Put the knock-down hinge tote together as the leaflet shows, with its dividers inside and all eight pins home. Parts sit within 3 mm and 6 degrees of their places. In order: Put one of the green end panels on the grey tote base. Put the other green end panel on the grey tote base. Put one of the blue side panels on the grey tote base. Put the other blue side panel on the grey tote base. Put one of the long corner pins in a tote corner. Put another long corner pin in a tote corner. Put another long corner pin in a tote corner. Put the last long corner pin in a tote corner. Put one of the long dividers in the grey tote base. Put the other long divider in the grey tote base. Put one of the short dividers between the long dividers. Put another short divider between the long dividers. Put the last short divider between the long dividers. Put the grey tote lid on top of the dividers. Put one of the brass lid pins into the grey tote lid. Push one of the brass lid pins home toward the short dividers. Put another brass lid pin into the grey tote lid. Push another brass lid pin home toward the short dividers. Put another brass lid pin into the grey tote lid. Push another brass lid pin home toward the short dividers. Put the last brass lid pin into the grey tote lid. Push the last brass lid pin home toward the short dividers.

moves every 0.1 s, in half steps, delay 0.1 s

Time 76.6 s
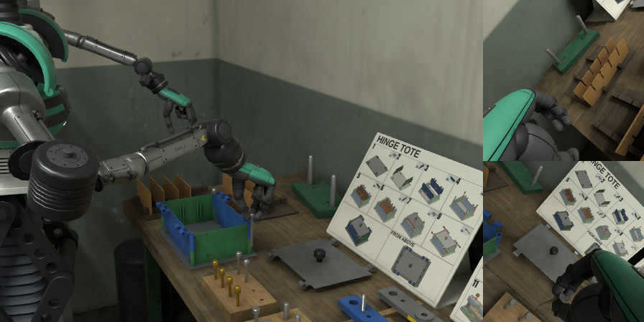C518 R501620541500600501585500552004t515536624i524555625m506555625r490543556l478542551e431573459 L448615693500600500400500501031t515476624i523430625m506430625r490460566l479461559e346535689

R499500608499530498500
R497502608499530498500
R497504606499528498500
R497504600499526498500
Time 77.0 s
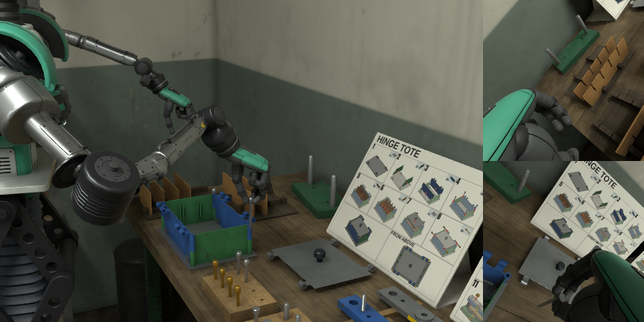C518 R501620564501600501595499532004t515536624i524555625m506555625r490543556l478542551e441583479 L448615694500600500400500501031t515476624i523430625m506430625r490460566l479461559e346535689

R498510579499520498500
R498518548499512498500
R499520521499506498500
hold
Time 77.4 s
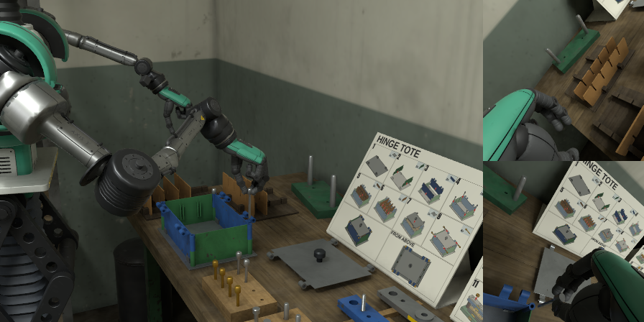C518 R501622581502600500598498517004t515536624i524555625m506555625r490543556l478542551e445588497 L448615694500600500400500501031t515476624i523430625m506430625r490460566l479461559e346535689

R499502498
hold
hold
R500502500
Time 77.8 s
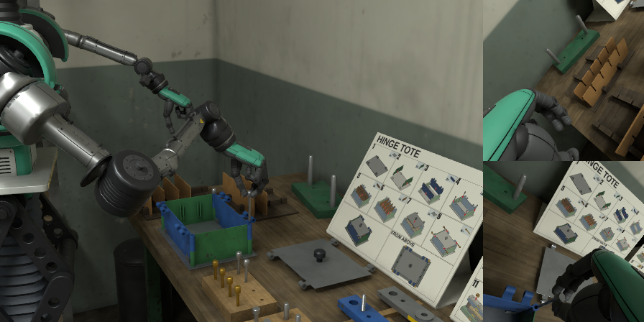C518 R501624582502600500599498516004t515536624i524555625m506555625r490543556l478542551e445588498 L448615693500600500400500501031t515476624i523430625m506430625r490460566l479461559e346535689

R500506500e503496497
R500508500
R499506498
R500506500
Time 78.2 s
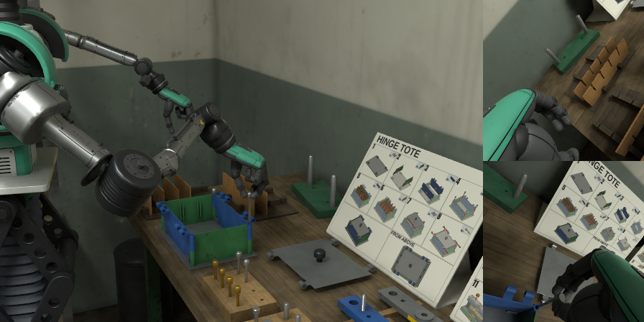C518 R501625582502600500599498517004t515536624i524555625m506555625r490543556l478542551e445588498 L448615694500600500400500501031t515476624i523430625m506430625r490460566l479461559e346535689

R500504500
R500504500
R500504500
R500504500
